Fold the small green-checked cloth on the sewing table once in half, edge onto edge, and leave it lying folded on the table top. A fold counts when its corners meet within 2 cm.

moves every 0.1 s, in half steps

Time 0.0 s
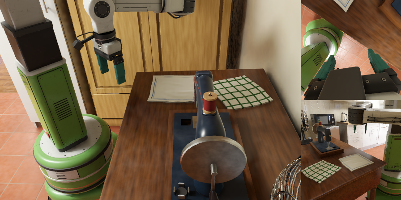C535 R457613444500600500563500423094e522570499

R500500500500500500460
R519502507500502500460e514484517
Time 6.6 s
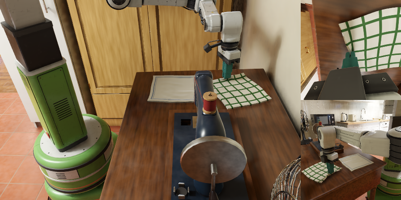C535 R567649490500600500526500403002e546589575

R516450444
R519462426
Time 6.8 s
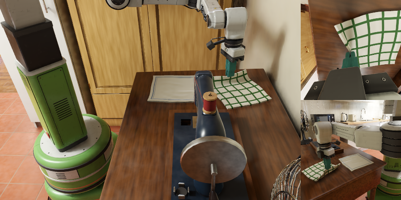C535 R569644484500600500526500403002e547586569

R523476415
R522490411
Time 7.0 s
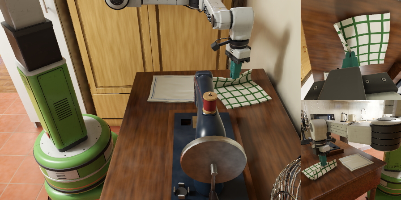C535 R571642474499600500526501403002e547583560

R524500411
R524512411
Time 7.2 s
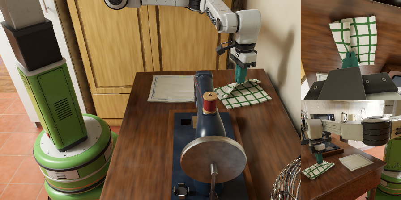C535 R573642465499600500526501403002e546583549

R523522415
R519530426
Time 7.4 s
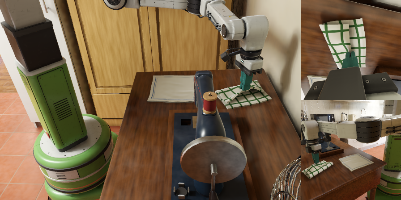C535 R576645456499600500526501403002e544583538

R517534440
R513534456
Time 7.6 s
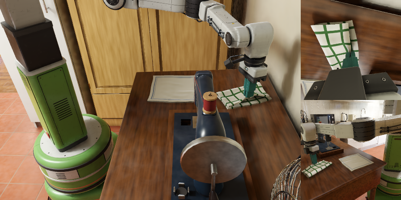C535 R577649451499600500526501403002e541584529

R508530471
R506518487
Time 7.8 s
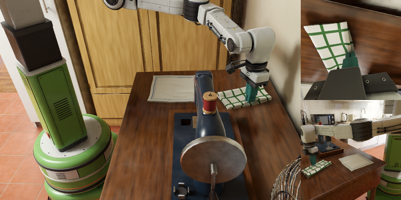C535 R578651448500600500526500403002e538585524

hold
hold
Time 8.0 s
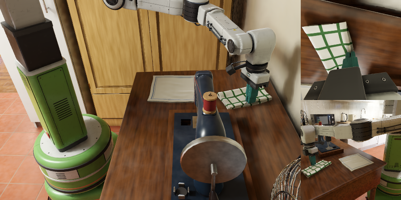C535 R578652448500600500526500403002e538586524

hold
hold
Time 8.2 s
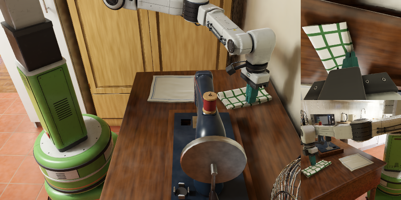C535 R578652448500600500526500403002e538586524

hold
R500502500
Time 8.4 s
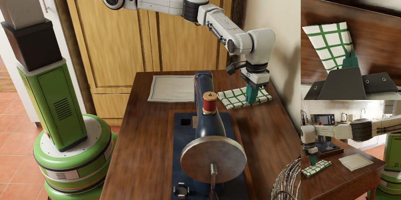C535 R578652448500600500526500403002e538586524

hold
hold
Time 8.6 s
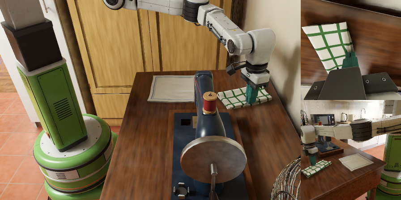C535 R578652448500600500526500403002e538586524

hold
R500500500500500500520
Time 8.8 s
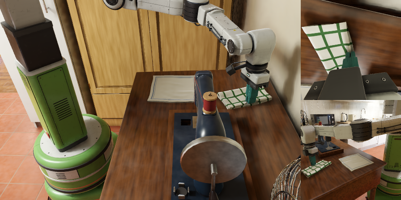C535 R578652448500600500526500403002e538586524

hold
hold
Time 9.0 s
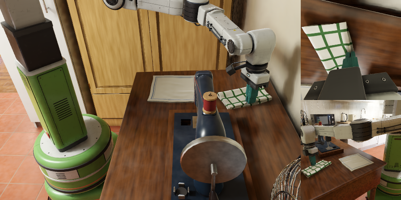C535 R578652448500600500526500403002e538586524

hold
hold
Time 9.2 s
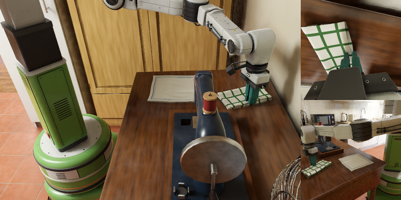C535 R578652448500600500526500403015e538586524

hold
hold
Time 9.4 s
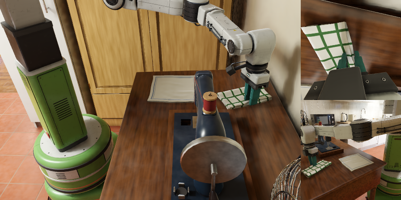C535 R578652448500600500526500403022e538586524

R500492494
R502480486500500500540
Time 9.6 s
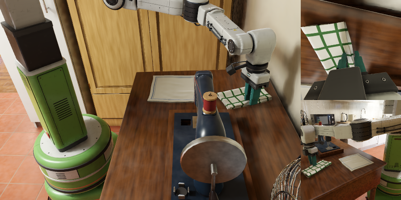C535 R578651447500600500526500403026e538586523

R503456482500500500540
R500430485500500500540
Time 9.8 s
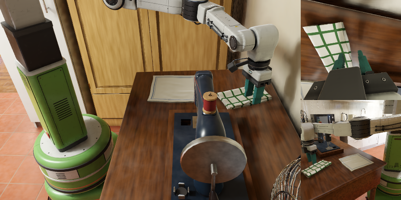C535 R579646445500600500526500403044e537583521

R493410488500500500540
R484402491500500500540
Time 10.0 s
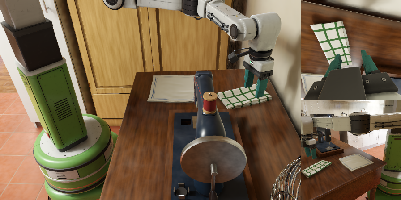C535 R578636444500600500526500403062e537578520

R476408495500500500536
R471420498
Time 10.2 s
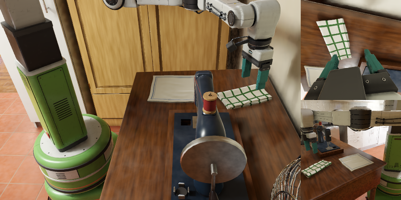C535 R575626444500600500526500403080e538573521

R478448498e502480507
R490476499
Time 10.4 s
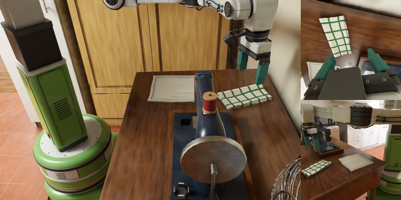C535 R573621443500600500526500403094e538570522

R498496499
hold
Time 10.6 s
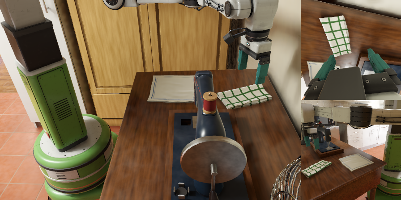C535 R573621444500600500526500403094e538570522

hold
hold
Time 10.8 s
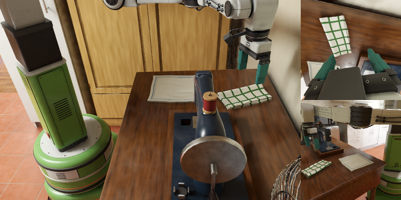C535 R573621443500600500526500403094e538570522

hold
hold
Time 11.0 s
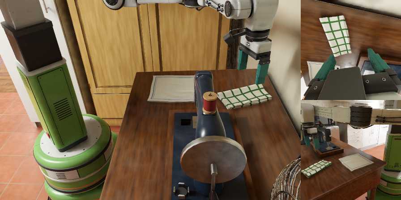C535 R573621443500600500526500403094e538570522

hold
hold
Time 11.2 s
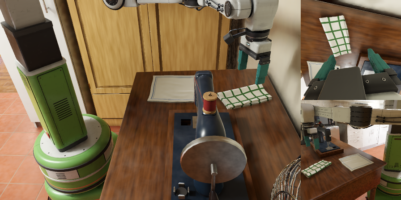C535 R573621443500600500526500403094e538570522

hold
hold
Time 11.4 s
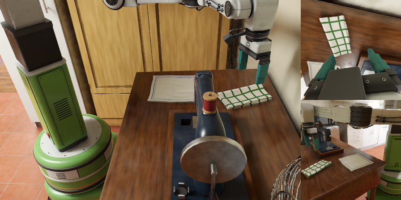C535 R573621443500600500526500403094e538570522

hold
hold
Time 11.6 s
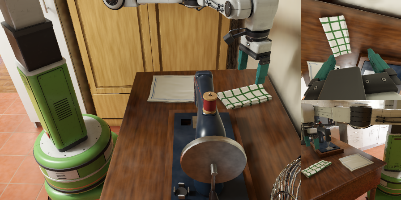C535 R573621443500600500526500403094e538570522

hold
hold
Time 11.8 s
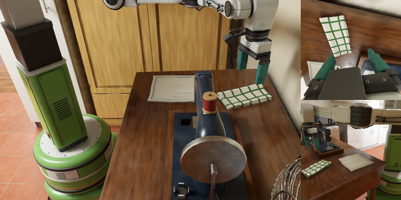C535 R573621443500600500526500403094e538570522

hold
hold
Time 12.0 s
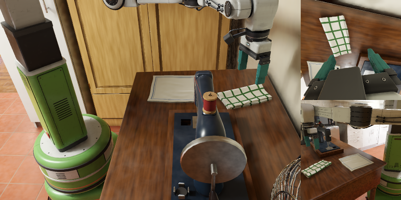C535 R573621443500600500526500403094e538570522

done
